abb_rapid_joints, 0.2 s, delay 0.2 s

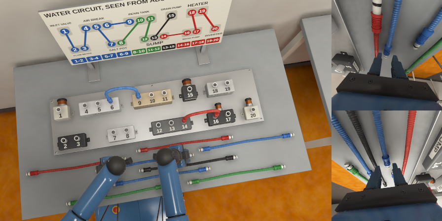R joints -1 -17 100 -25 -84 94, 321 -305 51, 0 -42 -91, 100 1 0, 33. L joints -44 -2 86 -18 -101 133, 321 78 52, 0 42 -91, -100 0 0, 29. Torso joints 821. Base. Camera 270 -198 1361, 21 -4 -98, -16 -99 0
T_ROB_R: MoveAbsJ [-1.3,-16.8,99.7,-25.3,-84.0,93.9], vmax, fine, tool0;
T_ROB_R: g_MoveTo 33.1;
T_ROB_L: MoveAbsJ [-44.0,-2.3,86.5,-18.3,-101.4,133.0], vmax, fine, tool0;
T_ROB_L: g_MoveTo 29.1;
Set_torso [821.4];
Set_base [0.0,0.0,0.0];

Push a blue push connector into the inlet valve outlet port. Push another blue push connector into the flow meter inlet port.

T_ROB_R: MoveAbsJ [-1.4,-15.6,93.1,-25.6,-79.2,96.2], vmax, fine, tool0;
T_ROB_L: MoveAbsJ [-43.9,-0.6,78.7,-17.8,-96.1,134.6], vmax, fine, tool0;
Set_base [0.0,0.2,0.0];
